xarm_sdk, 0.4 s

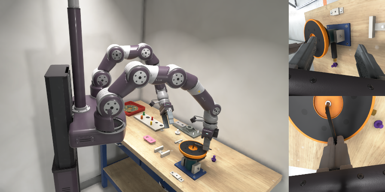R 555 -187 167, 2 1 -100, 68 73 2, 4. L 432 29 201, 0 -71 -71, 0 71 -71, 74. Base. Camera -34 -990 787, 27 90 -35, 96 -27 4
right.set_servo_cartesian([554.6, -186.6, 166.9, 178.9, 0.5, 136.9])
right.set_gripper_position(39)
left.set_servo_cartesian([431.9, 28.5, 201.2, -134.9, 0.0, -179.6])
left.set_gripper_position(673)
base.move(0.0, 0.0, 0.0)

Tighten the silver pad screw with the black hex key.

right.set_servo_cartesian([507.8, -207.0, 165.3, 180.5, 0.2, 96.3])
right.set_gripper_position(0)
left.set_servo_cartesian([432.1, 28.0, 201.2, -135.0, 0.1, -179.6])
base.move(0.0, 0.1, 0.0)
